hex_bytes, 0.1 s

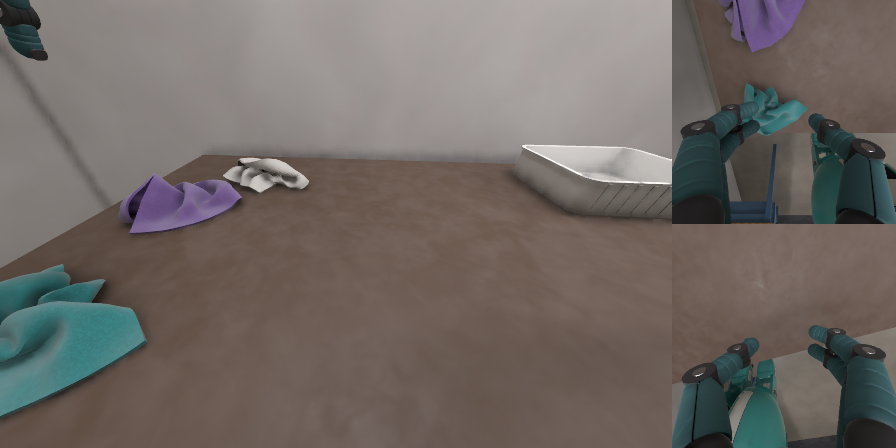R 355 -24 172, -1 100 0, 94 1 -33, 55, tips 0 -37 145, 12 35 147, -12 35 147. L -293 -21 242, 0 100 0, 99 0 -13, 55, tips 0 36 146, 12 -35 146, -12 -35 146. Base. Head 8 35. Camera 257, 0 57 82, 100 0 0

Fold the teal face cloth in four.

8008008008008008009068008008008008008008008008008008008008008008009018008008008008008008008008007F384B810800800
